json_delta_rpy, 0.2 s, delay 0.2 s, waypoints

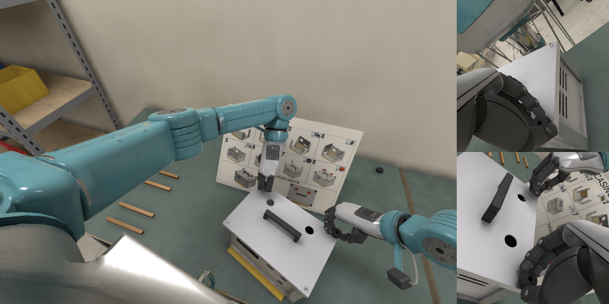R 393 -110 1006, -1 0 -100, 52 85 0, 14, tips 7 32 123, 24 59 124, 7 64 126. L 449 105 1005, 0 0 -100, 93 36 0, 11, tips 27 -33 123, 24 -63 125, 5 -55 123. Base. Head 28 48. Camera 97 36 1515, 59 32 -74, 47 -88 0

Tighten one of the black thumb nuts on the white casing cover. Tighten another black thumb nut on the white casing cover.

{"right": {"position": {"x": 3.5, "y": -1.1, "z": 0.8}, "rotation": {"roll": -0.3, "pitch": -0.4, "yaw": -0.6}, "grip": 0.01, "thumb": {"thumb_x": 7.6, "thumb_y": 5.8, "thumb_z": -1.6}, "index": {"index_x": -0.5, "index_y": -1.4, "index_z": -0.8}, "middle": {"middle_x": -0.6, "middle_y": -6.1, "middle_z": -2.8}}, "left": {"position": {"x": -1.3, "y": 1.9, "z": 1.6}, "rotation": {"roll": 0.3, "pitch": 0.1, "yaw": -0.7}, "grip": 0.00, "thumb": {"thumb_x": -7.2, "thumb_y": -9.5, "thumb_z": -2.9}, "index": {"index_x": -1.2, "index_y": 6.2, "index_z": -2.0}, "middle": {"middle_x": 1.0, "middle_y": 1.0, "middle_z": -1.0}}, "base": {"forward": 0.1, "left": -0.1, "turn_left": 0.0}, "head": {"pan": -0.5, "tilt": -0.1}}
